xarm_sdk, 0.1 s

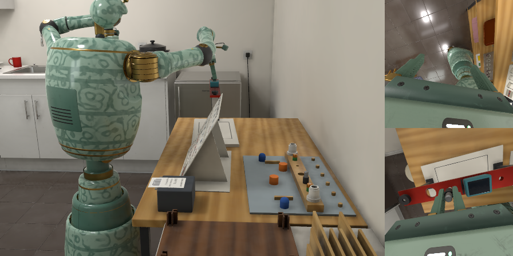R 644 -192 284, 11 -17 -98, -84 -54 0, 18. L 394 295 369, 0 0 -100, 0 -100 0, 110. Base. Camera -1072 -1259 609, 78 55 -28, 57 -82 -2
right.set_servo_cartesian([644.1, -192.0, 283.6, -180.0, -11.8, -57.3])
right.set_gripper_position(142)
left.set_servo_cartesian([394.2, 295.1, 368.7, 179.7, 0.0, 0.0])
left.set_gripper_position(850)
base.move(0.0, 0.0, 0.0)

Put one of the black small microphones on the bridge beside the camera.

right.set_servo_cartesian([644.1, -192.6, 283.0, -180.1, -11.7, -56.8])
right.set_gripper_position(1)
left.set_servo_cartesian([394.1, 295.0, 368.8, 179.7, 0.0, 0.0])
